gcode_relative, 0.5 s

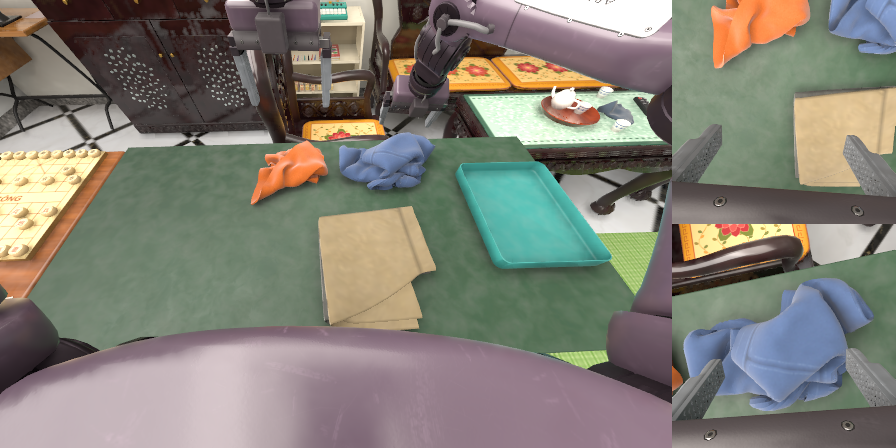R 671 -159 949, 41 2 -91, -2 -100 -3, 110. L 503 93 1095, 0 0 -100, 0 -100 0, 110. Base. Head 2 58. Camera 125 2 1299, 53 2 -85, 4 -100 0

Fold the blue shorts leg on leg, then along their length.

T1 G91 G1 X2.1 Y-1.6 Z3.6 A-1.2 B-0.7 C1.3 S110.0
T2 G91 G1 X-0.1 Y0.0 Z0.0
